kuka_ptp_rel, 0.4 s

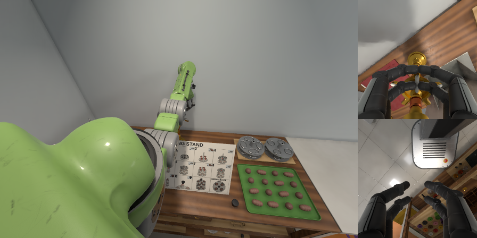R joints -10 -49 16 120 147 104 67, 192 -176 808, 0 0 -100, 0 100 0, 29, tips 18 -23 147, 18 23 146, -18 23 146, -18 -23 147. L joints 38 66 11 27 48 -131 108, 578 586 1098, 0 0 -100, 15 -99 0, 0, tips 18 7 129, 18 -5 129, -18 -9 130, -18 9 130. Torso joints 798. Base. Head 50 42. Camera 86 66 1652, 48 57 -67, 77 -64 0

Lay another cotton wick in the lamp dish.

L: PTP_REL {A1 0.06, A2 -0.51, A3 -0.60, A4 0.40, A5 -0.79, A6 1.21, A7 -0.86}
L: GRIP(0.6)
